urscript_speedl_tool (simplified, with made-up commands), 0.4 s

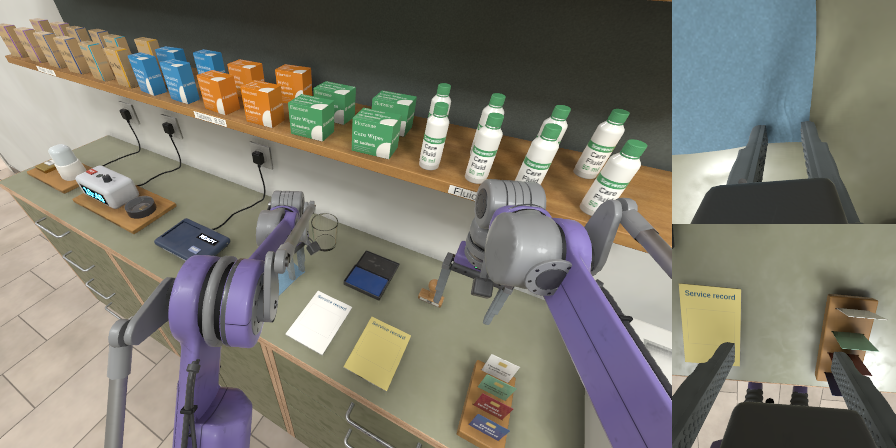R 234 515 349, 0 100 0, 87 0 -50, 80. L -110 713 598, 0 100 0, 62 0 78, 27. Camera 727, 0 67 75, 100 0 0

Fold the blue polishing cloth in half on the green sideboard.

right: speedl(in_tool([0.000, 0.000, 0.000, 0.00, 0.00, 0.00]), a=5)
right: rq_move(0)
left: speedl(in_tool([-0.001, -0.013, 0.000, 0.00, 0.00, 0.00]), a=5)
left: rq_move(212)
